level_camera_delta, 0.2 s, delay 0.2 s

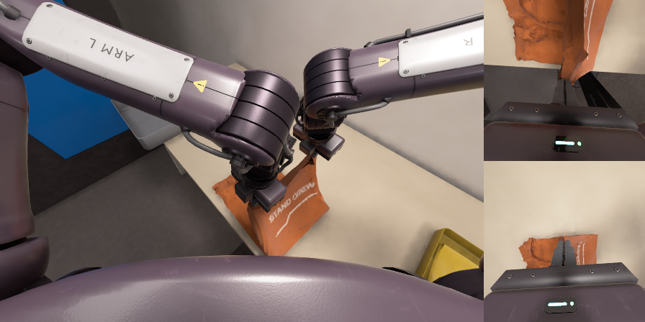R 208 401 312, 29 93 24, 65 0 -76, 2. L 29 399 164, 0 100 0, 64 0 -77, 2. Base. Head 0 55. Camera 655, 0 82 57, 100 0 0

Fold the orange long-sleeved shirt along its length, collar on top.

R498500502500500500498 L498500502500500500499 B541533500
